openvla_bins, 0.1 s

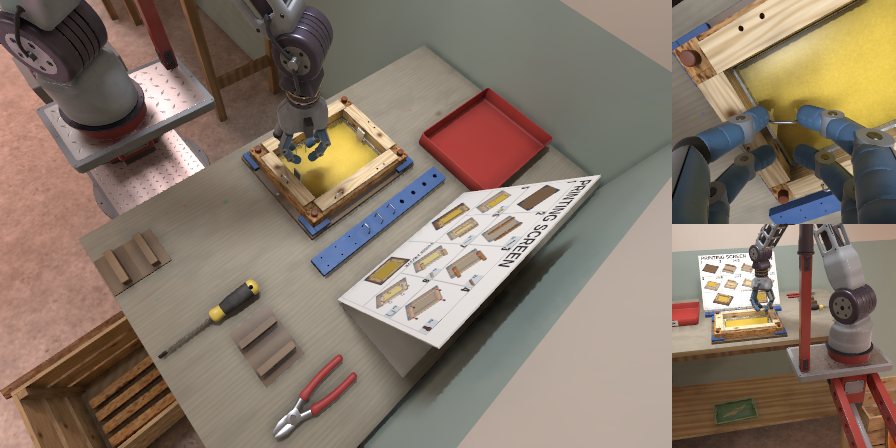R -72 -160 717, -10 42 90, 96 -21 20, 21, tips 18 -19 147, 18 18 146, -18 15 146, -18 -15 146. Base. Camera 1505, 10 -43 -90

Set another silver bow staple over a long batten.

123 121 130 129 123 117 37 128 128 128 128 128 128 128 128 128 128 128 128 128 128 128
